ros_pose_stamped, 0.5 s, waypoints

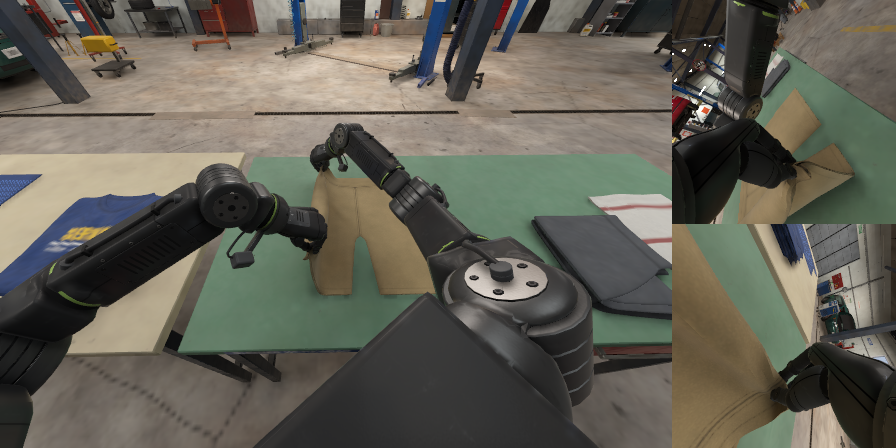R 687 -420 891, 29 -30 -91, 72 69 0, 0, tips 14 34 104, 20 46 106, 2 39 106, -10 38 103, -23 40 92. L 351 -170 997, 13 -11 -99, 47 88 -4, 0, tips 12 -33 105, 18 -42 106, 2 -39 106, -10 -38 103, -23 -40 92. Base. Head -37 49. Camera 117 -50 1370, 52 -40 -75, -61 -80 0
right_pose: {position: {x: 0.6872, y: -0.4205, z: 0.8915}, orientation: {x: 0.382, y: 0.898, z: -0.085, w: 0.199}}
right_gripper: {position: 0.0000}
right_thumb: {thumb_x: 0.0145, thumb_y: 0.0339, thumb_z: 0.1045}
right_index: {index_x: 0.0198, index_y: 0.0456, index_z: 0.1064}
right_middle: {middle_x: 0.0019, middle_y: 0.0391, middle_z: 0.1059}
right_ring: {ring_x: -0.0104, ring_y: 0.0380, ring_z: 0.1026}
right_little: {little_x: -0.0228, little_y: 0.0397, little_z: 0.0917}
left_pose: {position: {x: 0.3513, y: -0.1696, z: 0.9972}, orientation: {x: 0.238, y: 0.967, z: -0.040, w: 0.076}}
left_gripper: {position: 0.0000}
left_thumb: {thumb_x: 0.0122, thumb_y: -0.0328, thumb_z: 0.1047}
left_index: {index_x: 0.0183, index_y: -0.0423, index_z: 0.1056}
left_middle: {middle_x: 0.0024, middle_y: -0.0395, middle_z: 0.1063}
left_ring: {ring_x: -0.0105, ring_y: -0.0377, ring_z: 0.1025}
left_little: {little_x: -0.0227, little_y: -0.0401, little_z: 0.0917}
base: {forward: 0.0000, left: 0.0000, turn_left: 0.000}
head: {pan: -0.650, tilt: 0.852}

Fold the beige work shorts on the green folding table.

right_pose: {position: {x: 0.6863, y: -0.4221, z: 0.8935}, orientation: {x: 0.382, y: 0.899, z: -0.085, w: 0.199}}
right_thumb: {thumb_x: 0.0148, thumb_y: 0.0512, thumb_z: 0.0969}
right_index: {index_x: 0.0170, index_y: 0.0326, index_z: 0.1012}
right_middle: {middle_x: 0.0036, middle_y: 0.0323, middle_z: 0.1020}
right_little: {little_x: -0.0227, little_y: 0.0397, little_z: 0.0917}
left_pose: {position: {x: 0.3458, y: -0.1765, z: 1.0036}, orientation: {x: 0.238, y: 0.967, z: -0.042, w: 0.076}}
left_thumb: {thumb_x: 0.0183, thumb_y: -0.0705, thumb_z: 0.0808}
left_index: {index_x: 0.0147, index_y: -0.0189, index_z: 0.0924}
left_middle: {middle_x: 0.0052, middle_y: -0.0267, middle_z: 0.0984}
left_ring: {ring_x: -0.0105, ring_y: -0.0376, ring_z: 0.1025}
left_little: {little_x: -0.0227, little_y: -0.0406, little_z: 0.0916}
base: {forward: -0.0001, left: 0.0001, turn_left: 0.000}
